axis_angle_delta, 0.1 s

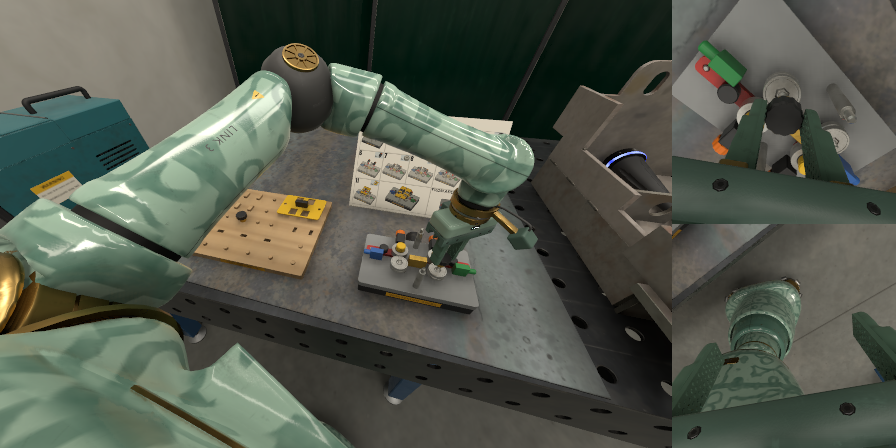R 335 -196 333, 0 0 -100, 0 -100 0, 110. L 512 28 124, 0 1 -100, -81 59 1, 30. Base. Head 35 44. Camera 146 46 496, 59 41 -70, 57 -82 0

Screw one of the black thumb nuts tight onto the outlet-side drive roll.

right position: 0.0 0.1 0.0
left position: 0.1 -0.3 -0.1; rotation: -0.57 -0.37 0.73 0.6; gripper: 2.1
base: 0.0 0.0 0.0
